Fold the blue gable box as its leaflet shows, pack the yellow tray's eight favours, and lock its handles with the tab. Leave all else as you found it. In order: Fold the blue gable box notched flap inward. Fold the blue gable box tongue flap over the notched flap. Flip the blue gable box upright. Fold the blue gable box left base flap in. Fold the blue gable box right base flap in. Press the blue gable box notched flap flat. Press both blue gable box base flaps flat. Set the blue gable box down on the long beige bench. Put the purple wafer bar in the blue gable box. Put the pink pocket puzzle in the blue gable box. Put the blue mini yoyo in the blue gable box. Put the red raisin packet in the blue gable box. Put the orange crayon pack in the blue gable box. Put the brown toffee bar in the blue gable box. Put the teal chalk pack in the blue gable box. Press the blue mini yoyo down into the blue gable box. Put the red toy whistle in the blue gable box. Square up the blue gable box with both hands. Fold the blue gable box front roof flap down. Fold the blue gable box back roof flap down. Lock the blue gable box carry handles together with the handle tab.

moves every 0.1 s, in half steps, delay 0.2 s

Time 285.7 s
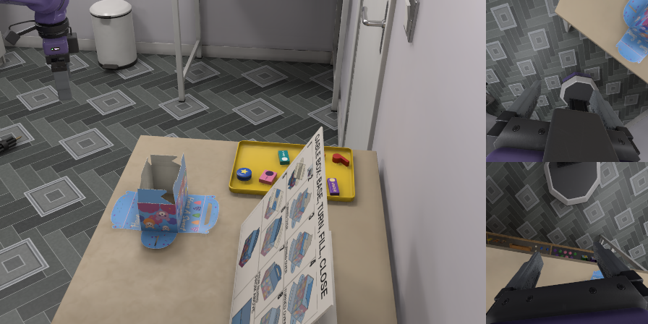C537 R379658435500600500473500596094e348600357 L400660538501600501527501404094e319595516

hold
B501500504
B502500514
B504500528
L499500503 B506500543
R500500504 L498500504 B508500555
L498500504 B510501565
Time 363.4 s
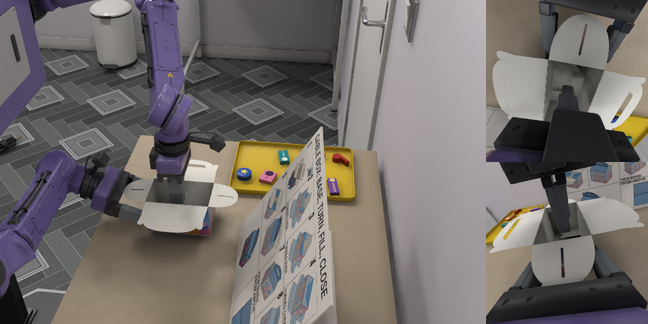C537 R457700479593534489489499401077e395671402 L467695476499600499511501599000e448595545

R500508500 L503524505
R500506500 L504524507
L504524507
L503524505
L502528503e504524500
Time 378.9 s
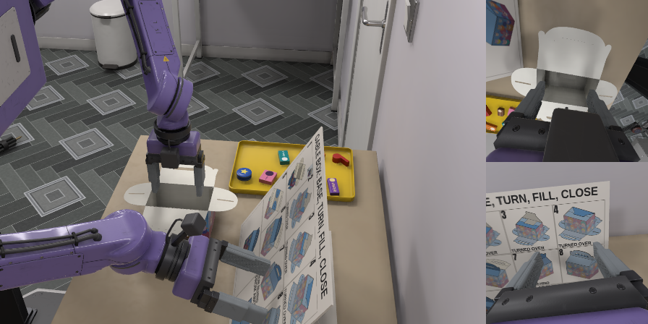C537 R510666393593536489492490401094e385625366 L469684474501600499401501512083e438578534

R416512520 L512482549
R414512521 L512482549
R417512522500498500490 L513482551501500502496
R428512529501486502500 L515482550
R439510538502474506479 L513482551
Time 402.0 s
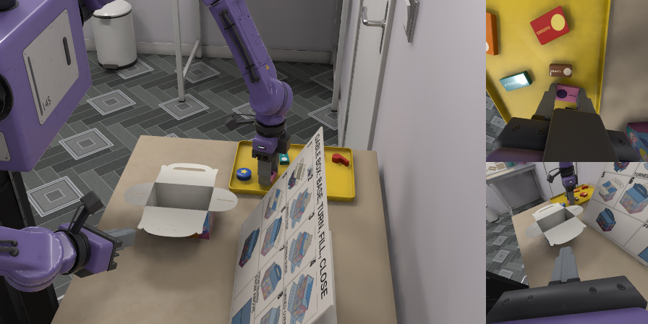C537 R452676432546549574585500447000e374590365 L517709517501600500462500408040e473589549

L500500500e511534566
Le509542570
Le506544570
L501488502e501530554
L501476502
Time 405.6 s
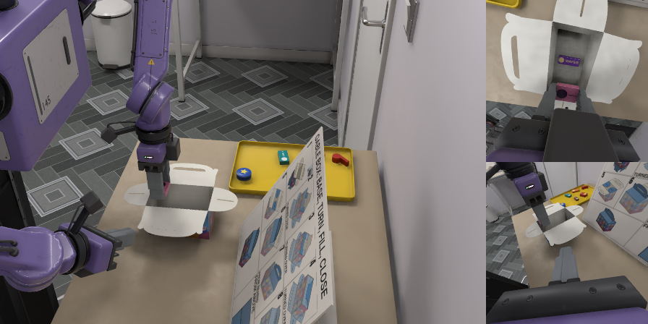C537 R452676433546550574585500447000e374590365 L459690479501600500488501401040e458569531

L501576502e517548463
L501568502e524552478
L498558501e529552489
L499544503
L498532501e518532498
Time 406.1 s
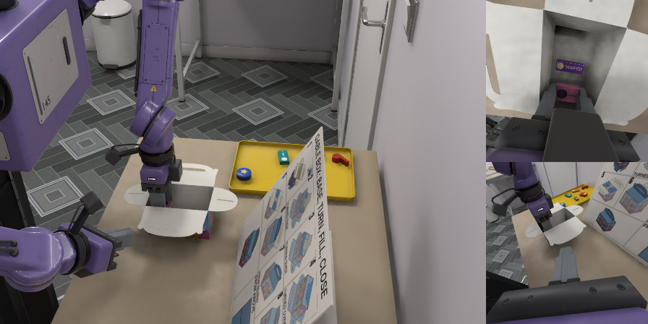C537 R452676432546550574585500447000e374590365 L460704479501600501488501401040e462579525

hold
L500508500500500500505
hold
hold
hold
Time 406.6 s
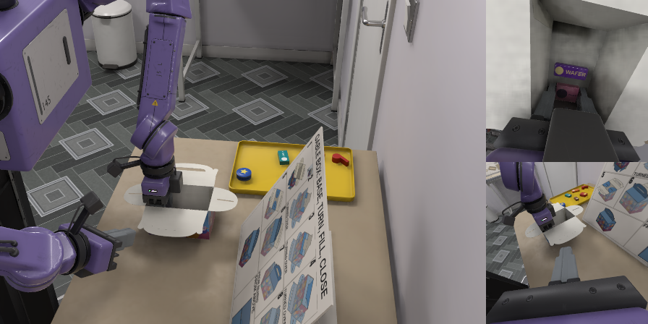C537 R452676432546549574585500447000e374590365 L460709479501600500488501401045e464583525

hold
hold
L500488500
L500474500
L500452500
L500434500
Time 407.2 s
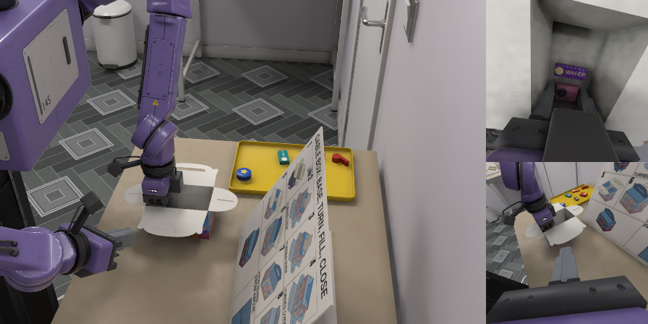C537 R452676432546549574585500447000e374590365 L460707479501600501488501401045e464582525

L500424500e492456543
L500422500
L501430502
L503440505
L512452511e498480542
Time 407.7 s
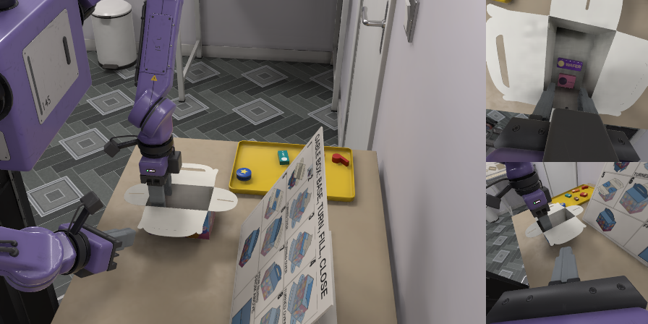C537 R452676433546549574585500447000e374590365 L460693479501600500488500401045e462573533

L525462525500500500504
L543472542
L561480559
L578488571e516506582
L588494579
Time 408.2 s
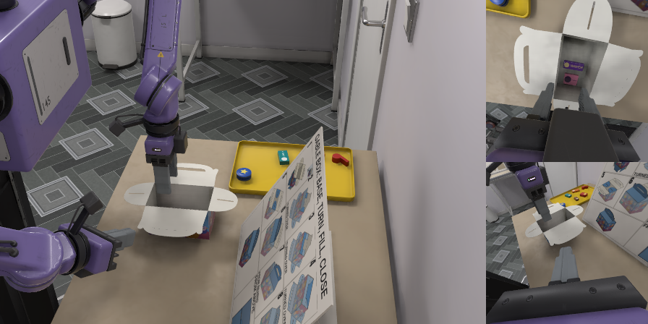C537 R452676432546549574585500447000e374590365 L466685485501600500488500401049e462570544

L594500585
L595504587e514522586
L593508588
L592510586502500499504
L589518581e509534563
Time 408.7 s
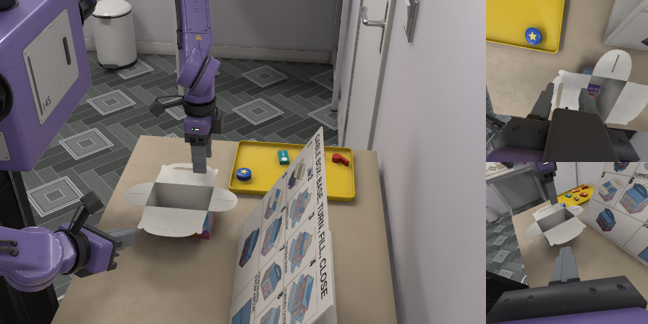C537 R452676432546549574585500447000e374590365 L486685503501600500488500401049e465573561

L583526575
L568538563
L555546553
L537552536
L524552523500500500503
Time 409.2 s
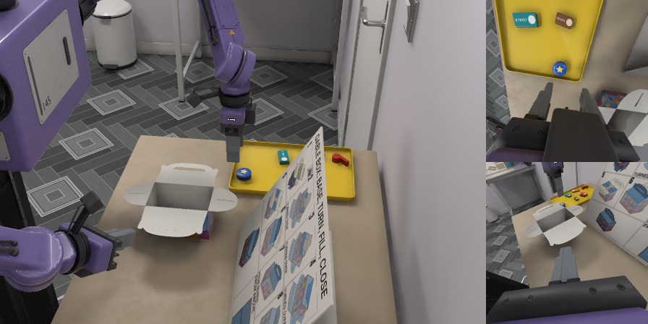C537 R452676433546550574585500447000e374590365 L500691516501600500488500401053e468581571

L512546511e515532498
L506536506500500500497
L501522502
L500510500500500500497
hold
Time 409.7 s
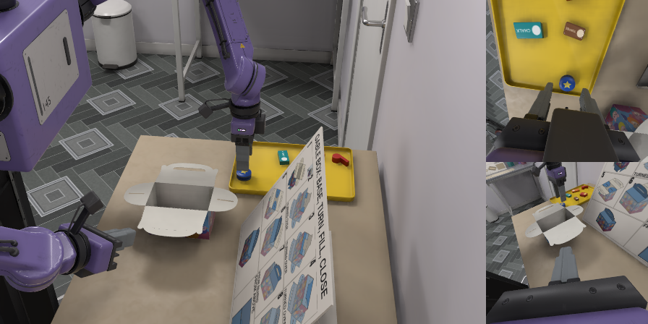C537 R452676433546550574585500447000e374590365 L503700519501600500488500401050e470587571

L500500500
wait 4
L500512500
L499526498500500500503
L499540498
L499546498500500500497
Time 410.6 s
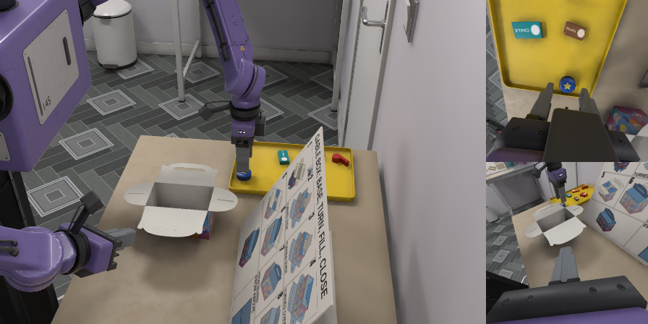C537 R452676433546550574585500447000e374590365 L503701519501600500488500401053e471588571

L500540500
L500532500e509520492
L500518500
hold
hold
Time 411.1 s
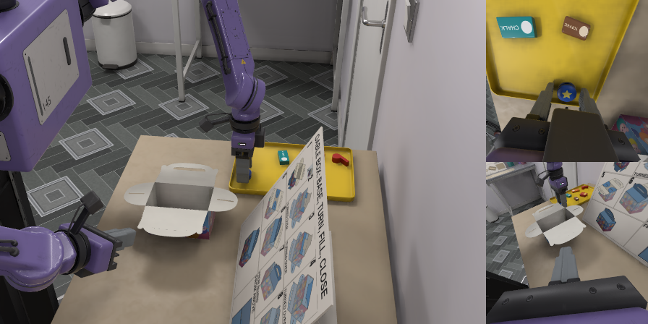C537 R452676432546550574585500447000e374590365 L503708519501600500488500401050e473592568

L500500500500500500503
L500500500500500500497
L500500500500500500497
L500500500500500500497
hold
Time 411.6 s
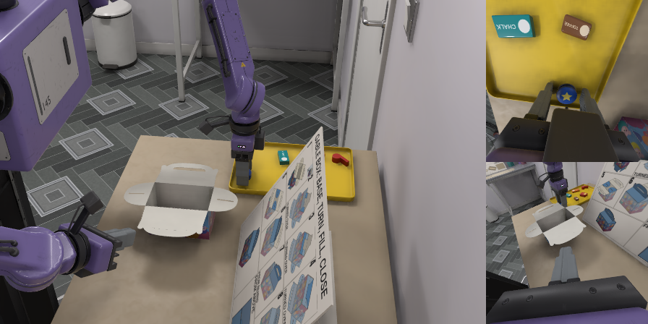C537 R452676432546550574585500447000e374590365 L503709519501600500488500401047e473592568

L500500500500500500497
hold
L500500500500500500497
hold
L498498501500500500497
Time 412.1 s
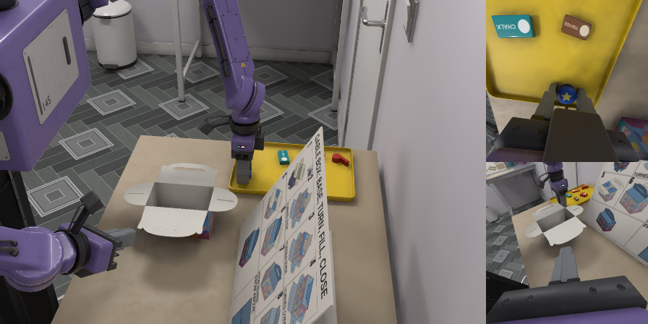C537 R452676433546550574585500447000e374590365 L503709519501600500488500401038e473593568

hold
L500500500500500500497
L500500500
hold
hold
L500488500
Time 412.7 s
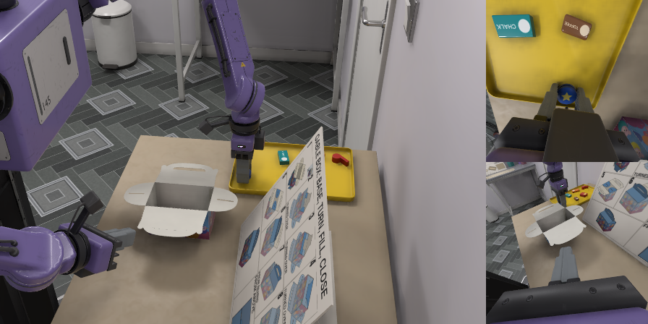C537 R452676433546550574585500447000e374590365 L503709519501600500488500401035e473592568

L498472501
L497452499e486470516
L493434497
L489418490e477452519
L482410483
L471412473
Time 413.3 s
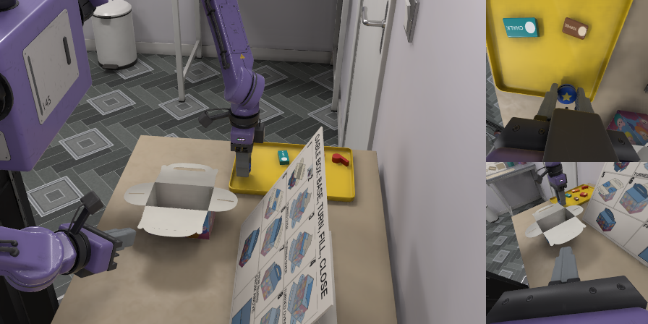C537 R452676433546549574585500447000e374590365 L502699518501600500488500401035e471586570

L462420462e473448495
L445434450
L434448440
L420464430500500500500e485462453
L413476422
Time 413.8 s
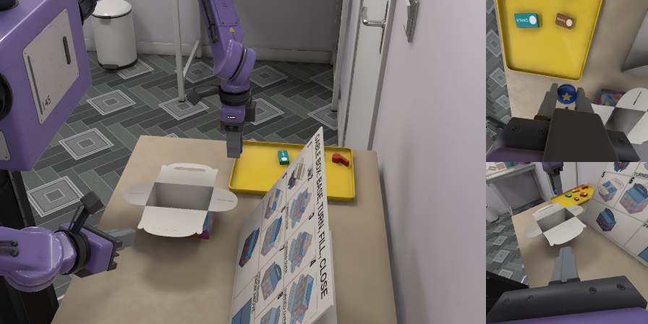C537 R452676433546550574585500447000e374590365 L495685512501600500488500401035e465575569

L407488417
L406494415e491478423
L408500418
L410502422
L419508428
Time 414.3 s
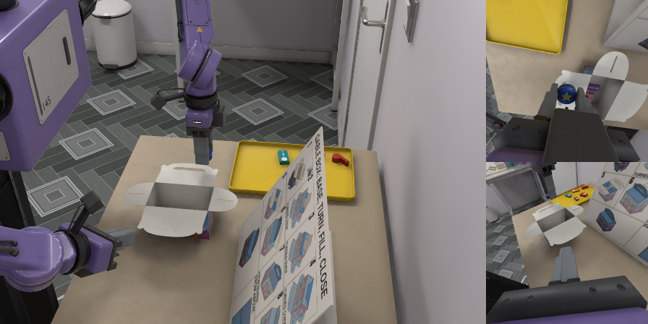C537 R452676432546549574585500447000e374590365 L476681494501600501488501401035e463569555

L427512437e490498428
L441518447
L456524459
L471526473
L483524485
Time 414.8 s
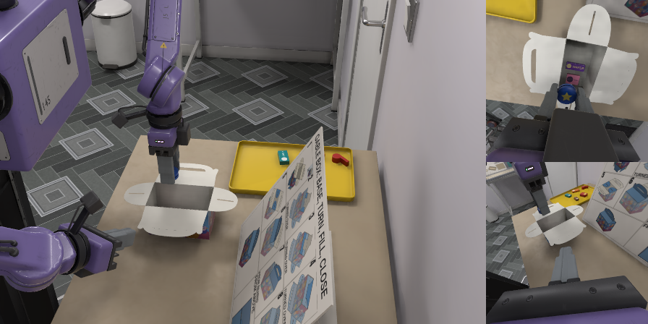C537 R452676432546549574585500447000e374590365 L462683481501600501488501401035e461568540

L491516494
hold
L500504500
hold
hold
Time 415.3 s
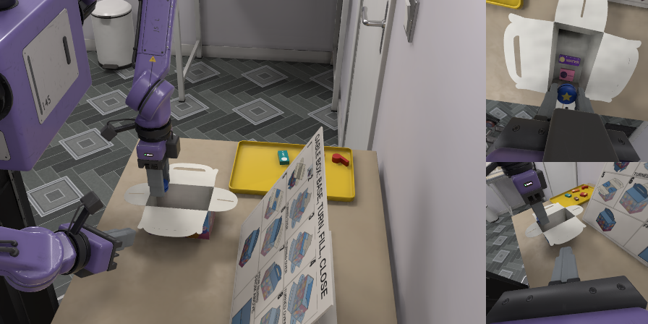C537 R452676432546550574585500447000e374590365 L459687479501600500488500401035e461570536

hold
L500510500
L499522498
L499542498e508524476
L499558498
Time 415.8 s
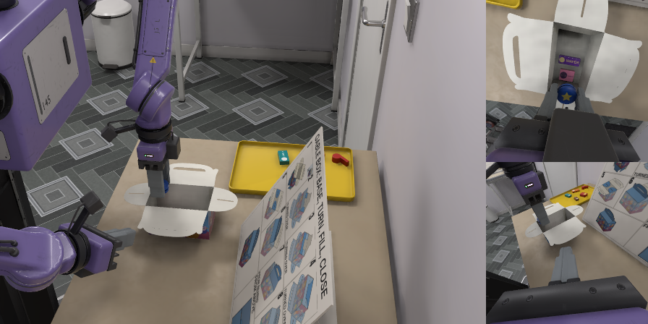C537 R452676433546550574585500447000e374590365 L459688479501600500488500401035e461571535

L499566498
L500568500
L500560500e508536467
L500550500
L501538502
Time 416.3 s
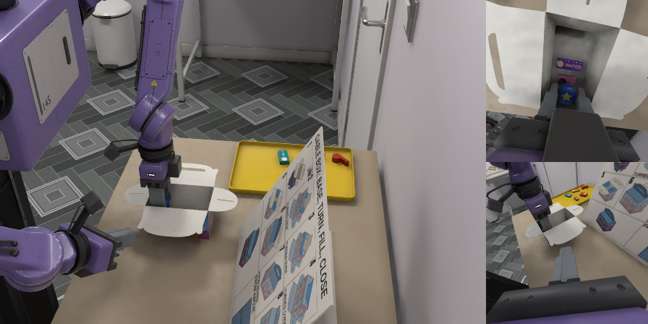C537 R452676432546550574585500447000e374590365 L459702479501600501488501401035e463577528

L500526500
L501516502
L500508500500500500506
hold
hold
